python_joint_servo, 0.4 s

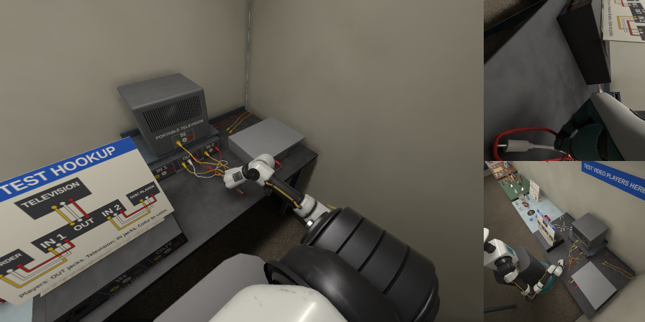R joints -5 38 116 62 -62 -77, 441 -291 47, 52 -10 -85, 19 98 0, 0, tips 15 43 125, 17 52 126, 7 45 63, -10 43 56, -22 42 51. Torso joints 366. Base. Head -38 45. Camera 66 -55 668, 53 -43 -73, -62 -79 1
arm.servo_j([-0.087, 0.660, 2.024, 1.075, -1.084, -1.349])
arm.gripper.move(0.000)
arm.move_thumb(0.015, 0.043, 0.125)
arm.move_index(0.017, 0.052, 0.126)
arm.move_middle(0.007, 0.045, 0.063)
arm.move_ring(-0.010, 0.043, 0.056)
arm.move_little(-0.022, 0.042, 0.051)
torso.move(0.366)
base.move(0.000, 0.000, 0.000)
head.move(-0.667, 0.790)

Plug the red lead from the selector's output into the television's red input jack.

arm.servo_j([-0.108, 0.690, 2.068, 1.077, -1.074, -1.308])
arm.move_thumb(0.017, 0.063, 0.118)
arm.move_index(0.020, 0.031, 0.117)
arm.move_ring(-0.011, 0.044, 0.055)
arm.move_little(-0.021, 0.041, 0.052)
